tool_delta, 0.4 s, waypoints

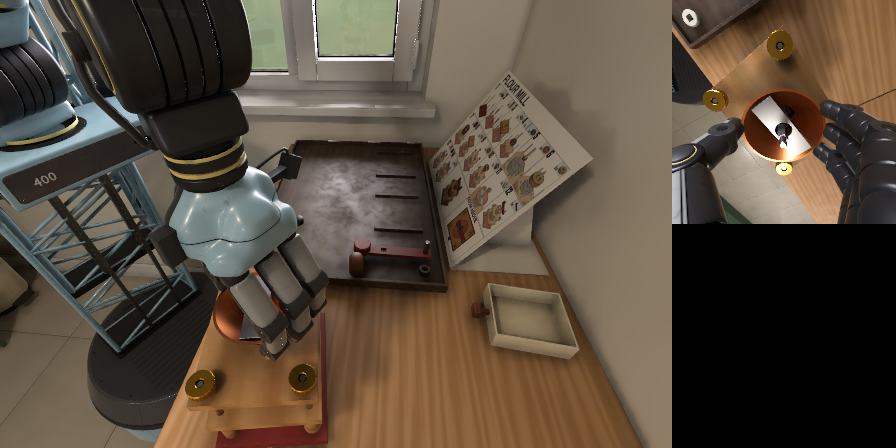R -103 317 226, 2 100 -1, 80 -2 -60, 96, tips 0 -61 175, 30 50 178, 0 59 178, -30 50 178. Camera 1364, -2 66 75, 100 3 0

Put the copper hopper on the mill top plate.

R500500500500500500505t500497500i500502500m500502500r500501500
